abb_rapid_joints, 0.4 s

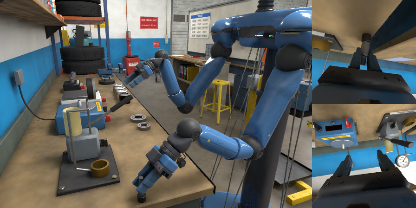R joints 9 26 134 15 -104 -6, 595 -246 252, 82 11 -56, -14 99 0, 75. L joints 6 19 102 0 -73 0, 687 280 57, 74 8 -67, -11 99 0, 22. Torso joints 619. Camera 810 776 485, -31 -89 -32, -94 33 0
T_ROB_R: MoveAbsJ [9.4,25.7,133.9,14.6,-104.4,-6.3], vmax, fine, tool0;
T_ROB_R: g_MoveTo 75.0;
T_ROB_L: MoveAbsJ [6.1,19.2,102.2,0.0,-73.4,0.2], vmax, fine, tool0;
T_ROB_L: g_MoveTo 22.0;
Set_torso [619.3];

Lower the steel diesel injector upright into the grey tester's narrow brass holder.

T_ROB_R: MoveAbsJ [9.5,25.7,133.9,14.6,-104.4,-6.3], vmax, fine, tool0;
T_ROB_L: MoveAbsJ [5.0,23.2,104.7,-0.2,-79.8,0.1], vmax, fine, tool0;
T_ROB_L: g_MoveTo 8.9;
